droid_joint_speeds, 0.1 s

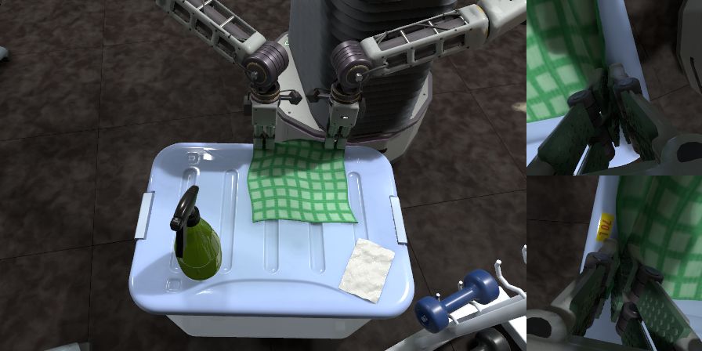R joints 22 78 -53 123 59 -71 -31, 394 -351 432, 5 -2 -100, 98 -21 5, 6. L joints 71 -2 -102 83 68 -75 -13, 426 -177 433, 6 -2 -100, -98 21 -6, 3. Torso joints 13. Camera 1094 -486 1276, -57 11 -81, 17 98 1

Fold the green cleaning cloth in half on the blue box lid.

[0.11, 0.13, 0.13, 0.11, 0.28, -0.15, -0.07, 0.94, 0.12, 0.09, 0.15, 0.21, 0.04, -0.09, 0.04, 1.00, 0.000]
